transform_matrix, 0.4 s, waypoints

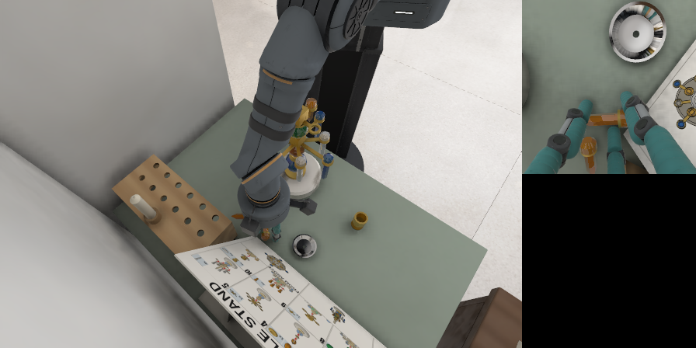R 561 -113 18, 0 0 -100, 70 71 0, 41. Base. Camera 792 -32 706, -48 -17 -86, -21 97 -7
matrix: -0.713 0.701 0.000 0.561 0.701 0.713 0.002 -0.113 0.001 0.001 -1.000 0.018; gripper: 0.041
base: 0.000 0.000 0.000

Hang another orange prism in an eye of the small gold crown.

matrix: -0.713 0.701 0.002 0.561 0.701 0.713 0.001 -0.113 -0.001 0.002 -1.000 0.016; gripper: 0.020
